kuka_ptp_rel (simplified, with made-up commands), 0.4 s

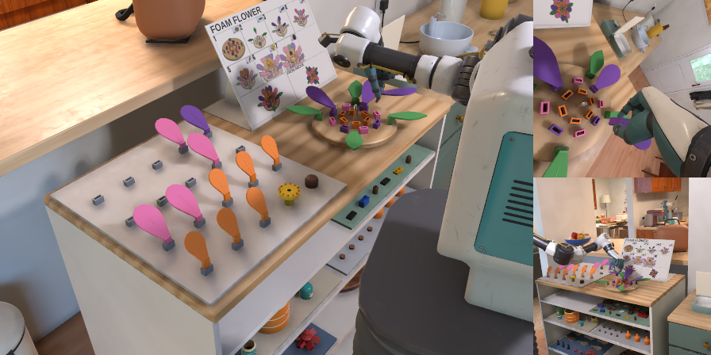R joints 10 57 78 20 -100 73, 313 -681 126, -27 8 -96, -5 -100 -6, 5, tips 16 32 124, 16 59 125, 7 45 63, -10 43 56, -22 42 51. Torso joints 397. Base. Camera 56 572 774, 34 -73 -59, -91 -41 -2

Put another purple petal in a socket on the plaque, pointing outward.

PTP_REL {A1 1.33, A2 -4.68, A3 -6.36, A4 -4.95, A5 5.02, A6 -0.67}
GRIP(0.0)
SET_thumb({thumb_x 0.0, thumb_y 4.1, thumb_z -1.1})
SET_index({index_x 0.1, index_y -3.3, index_z -1.0})
